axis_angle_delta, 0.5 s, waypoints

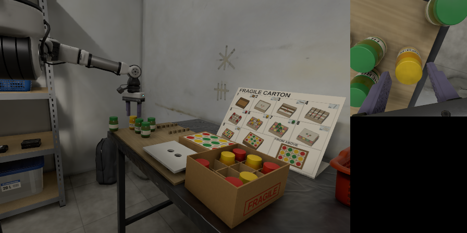R 663 326 91, 0 0 -100, -53 85 0, 54. Base. Camera 300 -546 302, 58 79 -22, 81 -58 6

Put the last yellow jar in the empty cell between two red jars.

position: 0.0 0.0 -0.7; rotation: -0.90 -0.21 0.39 0.1; gripper: 1.4
